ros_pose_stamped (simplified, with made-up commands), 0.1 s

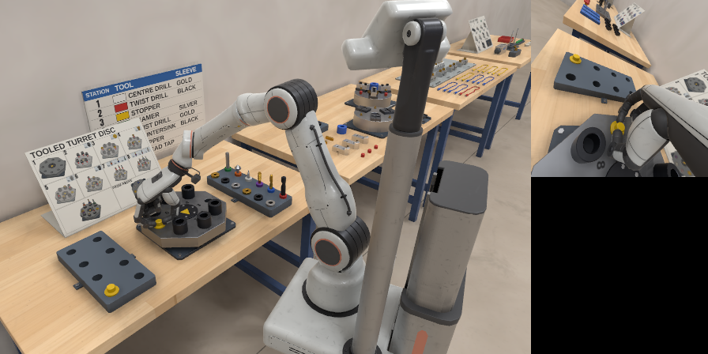R 650 0 63, 1 0 -100, 71 70 1, 6, tips 27 47 153, 31 84 155, 9 64 89, -14 61 79, -31 59 72. Base. Camera -132 803 855, 39 -78 -50, -89 -45 1
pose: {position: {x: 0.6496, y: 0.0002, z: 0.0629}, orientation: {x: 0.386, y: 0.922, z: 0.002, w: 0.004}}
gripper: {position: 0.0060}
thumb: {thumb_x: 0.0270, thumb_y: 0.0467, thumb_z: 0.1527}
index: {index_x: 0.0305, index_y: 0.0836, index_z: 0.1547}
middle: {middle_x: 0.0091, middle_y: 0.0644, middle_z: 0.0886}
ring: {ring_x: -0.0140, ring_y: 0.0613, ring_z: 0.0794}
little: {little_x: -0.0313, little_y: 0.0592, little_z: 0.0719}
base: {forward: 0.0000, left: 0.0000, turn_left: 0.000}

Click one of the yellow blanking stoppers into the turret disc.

pose: {position: {x: 0.6467, y: 0.0017, z: 0.0538}, orientation: {x: 0.384, y: 0.923, z: -0.002, w: -0.002}}
gripper: {position: 0.0003}
thumb: {thumb_x: 0.0280, thumb_y: 0.0727, thumb_z: 0.1419}
index: {index_x: 0.0303, index_y: 0.0609, index_z: 0.1430}
ring: {ring_x: -0.0142, ring_y: 0.0615, ring_z: 0.0793}
little: {little_x: -0.0307, little_y: 0.0592, little_z: 0.0720}
base: {forward: 0.0000, left: -0.0001, turn_left: 0.000}
